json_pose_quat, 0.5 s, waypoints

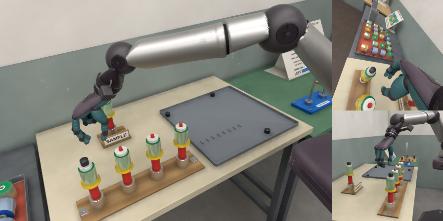R 252 705 224, -3 -2 -100, 19 98 -3, 29, tips 15 25 124, 23 69 125, 6 69 125, -10 40 63, -21 39 59. Base. Camera -308 597 628, 83 -14 -53, -21 -97 -7
{"arm": {"position": [0.252, 0.705, 0.224], "rotation": [0.016, -0.095, -0.995, 0.012], "gripper": 0.029, "thumb": [0.015, 0.025, 0.124], "index": [0.023, 0.069, 0.125], "middle": [0.006, 0.069, 0.125], "ring": [-0.010, 0.040, 0.063], "little": [-0.021, 0.039, 0.059]}, "base": [0.000, 0.000, 0.000]}

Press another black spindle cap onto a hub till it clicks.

{"arm": {"position": [0.418, 0.579, 0.171], "rotation": [0.011, -0.360, -0.933, 0.004], "gripper": 0.030, "ring": [-0.010, 0.040, 0.066]}}
